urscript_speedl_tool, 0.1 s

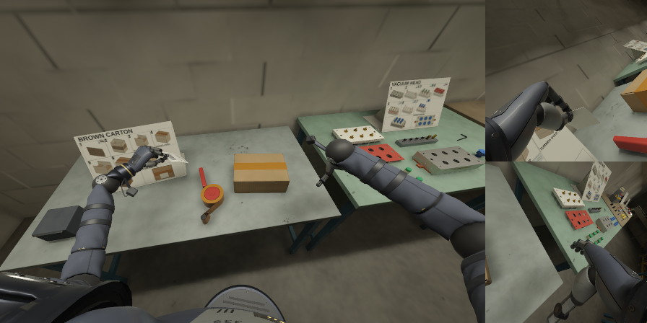R 347 527 405, -1 100 -6, 79 5 61, 96, tips 15 -31 112, 21 123 112, 4 124 113, -12 125 110, -29 120 89. L -330 502 496, 44 62 65, -35 79 -51, 0, tips 15 -39 124, 17 -50 125, 6 -45 62, -10 -43 56, -22 -42 51. Base. Head 9 47. Camera 1511, 0 73 68, 100 0 0

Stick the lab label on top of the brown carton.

speedl(in_tool([0.000, 0.000, 0.000, 0.00, 0.00, 0.00]), a=5) # right
rq_move(0) # right
set_thumb([0.000, 0.000, 0.000]) # right
set_index([0.000, 0.000, 0.000]) # right
set_middle([0.000, 0.000, 0.000]) # right
set_ring([0.000, 0.000, 0.000]) # right
set_little([0.000, 0.000, 0.000]) # right
speedl(in_tool([0.000, 0.000, 0.000, 0.00, 0.00, 0.00]), a=5) # left
rq_move(255) # left
set_thumb([0.000, 0.000, 0.000]) # left
set_index([0.000, 0.000, 0.000]) # left
set_middle([0.000, 0.000, 0.000]) # left
set_ring([0.000, 0.000, 0.000]) # left
set_little([0.000, 0.000, 0.000]) # left
set_base([0.120, -0.001, -0.26])
set_head([0.00, 0.00])
